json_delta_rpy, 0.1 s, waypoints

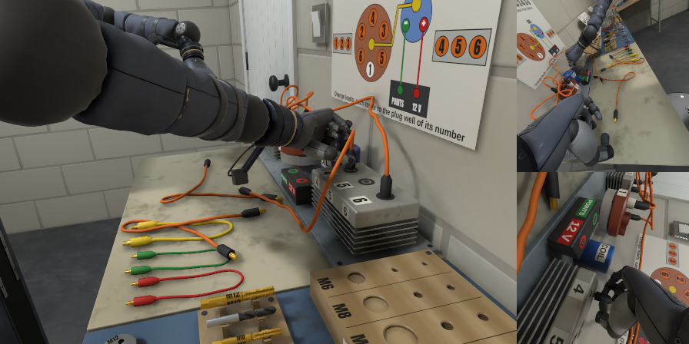R 647 -203 107, 81 -37 -45, 42 91 1, 1, tips 16 35 106, 18 59 108, 7 45 62, -10 43 56, -22 42 51. L 392 244 142, -17 -6 -98, -35 94 0, 15, tips 17 -26 107, 17 -68 108, 7 -43 74, -10 -40 66, -22 -39 60. Base. Camera 372 -721 321, 18 91 -37, 97 -21 -6

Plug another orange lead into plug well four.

{"right": {"position": {"x": -2.9, "y": -1.4, "z": -11.7}, "rotation": {"roll": -0.4, "pitch": 0.9, "yaw": -0.4}, "grip": 0.00, "thumb": {"thumb_x": 4.0, "thumb_y": 21.7, "thumb_z": -13.1}, "index": {"index_x": 5.2, "index_y": -22.9, "index_z": -16.0}, "middle": {"middle_x": 0.0, "middle_y": -0.8, "middle_z": 0.6}, "ring": {"ring_x": -0.4, "ring_y": -0.6, "ring_z": 0.2}, "little": {"little_x": 0.9, "little_y": -0.9, "little_z": 0.2}}, "left": {"position": {"x": 1.2, "y": -0.7, "z": -0.2}, "rotation": {"roll": 0.1, "pitch": -0.1, "yaw": 0.6}, "thumb": {"thumb_x": -0.3, "thumb_y": 0.2, "thumb_z": 0.1}, "index": {"index_x": 0.0, "index_y": -0.2, "index_z": -0.5}, "middle": {"middle_x": 0.0, "middle_y": 0.0, "middle_z": -0.8}, "ring": {"ring_x": 0.0, "ring_y": -0.1, "ring_z": 0.0}, "little": {"little_x": 0.3, "little_y": 0.0, "little_z": 0.1}}}
